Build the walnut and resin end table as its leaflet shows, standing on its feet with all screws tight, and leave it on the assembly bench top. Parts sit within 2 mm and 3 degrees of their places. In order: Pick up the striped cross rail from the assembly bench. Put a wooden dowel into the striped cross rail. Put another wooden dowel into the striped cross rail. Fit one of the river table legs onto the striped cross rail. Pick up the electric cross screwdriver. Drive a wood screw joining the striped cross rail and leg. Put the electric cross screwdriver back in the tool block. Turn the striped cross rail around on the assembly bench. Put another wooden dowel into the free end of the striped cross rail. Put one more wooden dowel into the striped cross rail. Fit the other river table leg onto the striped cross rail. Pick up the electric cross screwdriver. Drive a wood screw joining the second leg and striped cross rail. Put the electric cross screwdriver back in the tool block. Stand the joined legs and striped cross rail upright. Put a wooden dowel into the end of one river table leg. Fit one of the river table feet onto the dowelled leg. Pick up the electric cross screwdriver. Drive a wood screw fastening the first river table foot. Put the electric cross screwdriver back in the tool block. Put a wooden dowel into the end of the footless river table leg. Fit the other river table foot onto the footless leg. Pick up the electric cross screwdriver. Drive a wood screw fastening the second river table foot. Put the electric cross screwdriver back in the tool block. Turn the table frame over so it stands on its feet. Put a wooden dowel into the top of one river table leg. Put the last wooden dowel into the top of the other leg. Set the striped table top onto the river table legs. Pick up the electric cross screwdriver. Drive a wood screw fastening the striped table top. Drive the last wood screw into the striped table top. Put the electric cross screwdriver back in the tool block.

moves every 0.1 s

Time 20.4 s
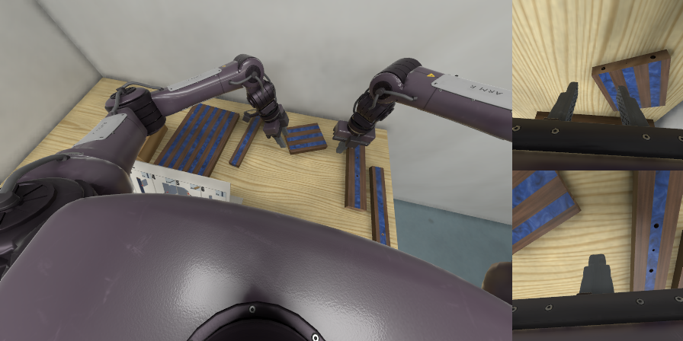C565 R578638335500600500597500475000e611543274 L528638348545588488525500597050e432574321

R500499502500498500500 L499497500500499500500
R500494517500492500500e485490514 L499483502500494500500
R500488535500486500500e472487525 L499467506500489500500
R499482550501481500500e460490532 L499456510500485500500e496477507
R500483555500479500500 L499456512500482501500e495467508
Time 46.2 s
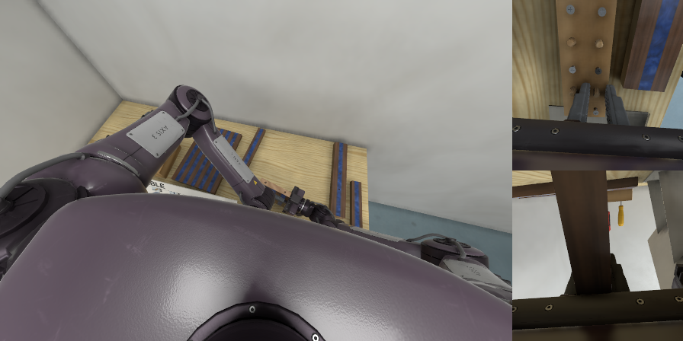C565 R514669309413499548452500413022e603603243 L498684271500600500475500403015e460574321

hold
hold
hold
hold
L499498500e494503500
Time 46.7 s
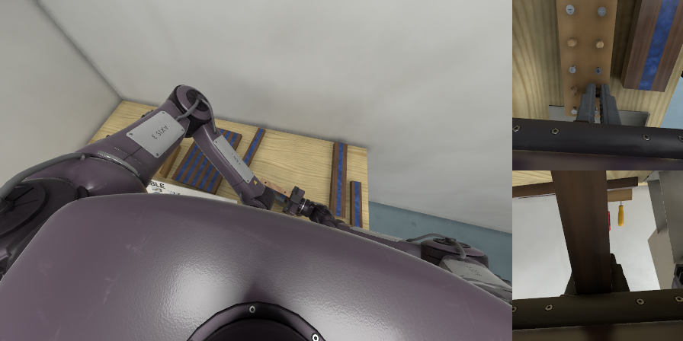C565 R514669309413499548452500413022e603603243 L498684271500600500475500403006e460574321

L499496500e491504500
L498495499e491504500
L499494499e492503500
L499492499
L499491499
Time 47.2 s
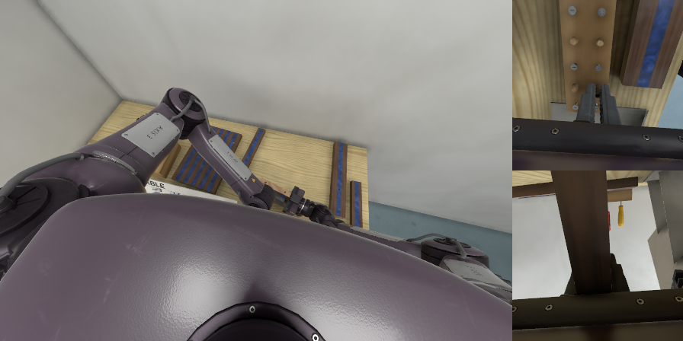C565 R514669309413499548452500413022e603602243 L498681271500600500475500403006e456575321

L499491500
L499492499
L499495499
hold
hold
hold
